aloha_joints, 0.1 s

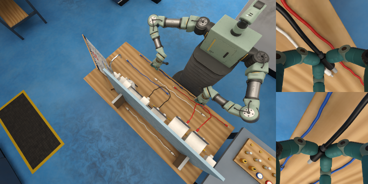R joints 74 68 -108 125 84 -91 88, 341 -371 66, 3 -19 -98, 100 9 1, 9, tips 0 -15 132, 9 8 131, -4 10 130. L joints 87 31 -125 128 86 -84 123, 341 172 62, 3 11 -99, -99 10 -2, 8, tips 0 15 132, 8 -7 132, -4 -9 131. Torso joints 388. Base. Camera 913 38 1301, -20 -26 -94, -70 71 -5
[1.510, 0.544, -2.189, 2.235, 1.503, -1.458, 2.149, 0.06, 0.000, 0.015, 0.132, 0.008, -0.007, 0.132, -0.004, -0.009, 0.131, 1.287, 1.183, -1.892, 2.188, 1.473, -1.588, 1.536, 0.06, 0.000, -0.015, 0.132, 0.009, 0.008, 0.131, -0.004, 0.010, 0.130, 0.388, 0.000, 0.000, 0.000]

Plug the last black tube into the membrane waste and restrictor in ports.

[1.511, 0.539, -2.189, 2.235, 1.505, -1.460, 2.154, 0.00, 0.000, 0.004, 0.126, -0.003, 0.002, 0.123, 0.003, 0.001, 0.123, 1.286, 1.187, -1.890, 2.187, 1.471, -1.583, 1.530, 0.00, 0.000, -0.004, 0.126, 0.001, 0.000, 0.124, 0.001, -0.001, 0.123, 0.388, 0.000, 0.002, 0.000]
